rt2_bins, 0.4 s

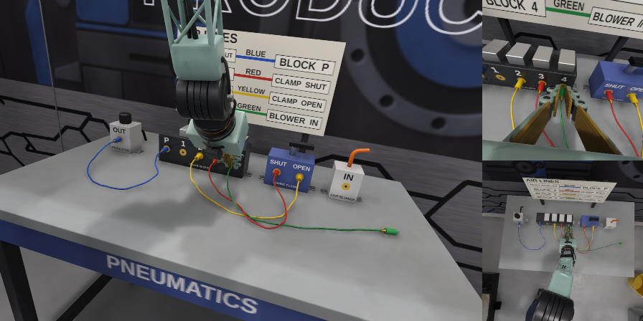R 986 -200 933, 75 0 -66, 0 -100 0, 13. Camera 271 -383 1241, 90 20 -38, 26 -96 11

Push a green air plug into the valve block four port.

0 138 128 128 128 127 128 255
